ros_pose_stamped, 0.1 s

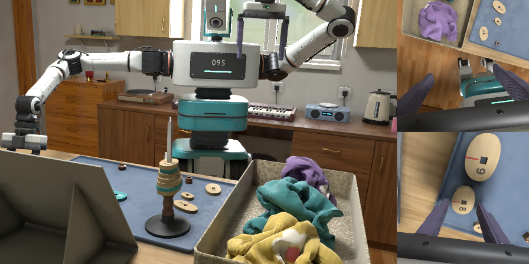R 380 -638 26, 30 -5 -95, 18 98 0, 61. L 281 120 455, 0 0 -100, 0 -100 0, 128. Base. Camera 1514 -179 514, -96 8 -25, 7 100 4
right_pose: {position: {x: 0.3798, y: -0.6378, z: 0.0257}, orientation: {x: 0.090, y: 0.984, z: -0.012, w: 0.154}}
right_gripper: {position: 0.0609}
left_pose: {position: {x: 0.2805, y: 0.1199, z: 0.4545}, orientation: {x: 1.000, y: 0.000, z: 0.000, w: 0.001}}
left_gripper: {position: 0.1280}
base: {forward: 0.0000, left: 0.0000, turn_left: 0.000}

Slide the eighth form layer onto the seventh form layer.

right_pose: {position: {x: 0.3798, y: -0.6378, z: 0.0207}, orientation: {x: 0.091, y: 0.984, z: -0.013, w: 0.155}}
left_pose: {position: {x: 0.2805, y: 0.1200, z: 0.4545}, orientation: {x: 1.000, y: 0.000, z: 0.000, w: 0.000}}
base: {forward: -0.0001, left: 0.0000, turn_left: 0.000}
